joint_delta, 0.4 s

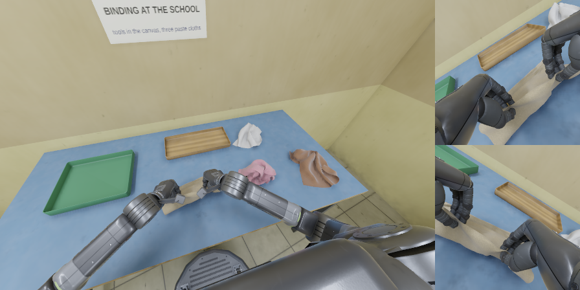R joints 13 28 -43 121 10 -70 50, 381 -63 61, 3 24 -97, 99 14 7, 0, tips 15 37 123, 21 50 125, 4 49 124, -12 47 122, -28 90 109. L joints 19 33 -52 121 10 -69 58, 380 62 61, 3 -24 -97, -99 14 -7, 0, tips 15 -34 124, 21 -50 125, 4 -47 125, -13 -47 121, -28 -90 109. Torso joints 370. Base. Camera 69 -22 663, 66 -19 -73, -27 -96 0

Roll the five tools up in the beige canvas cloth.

R502500501502502496500500t501509497i499494498m500499500r500500500l500500500 L502500501503502496500501t500497499i500502499m500501500r500500500l500500500
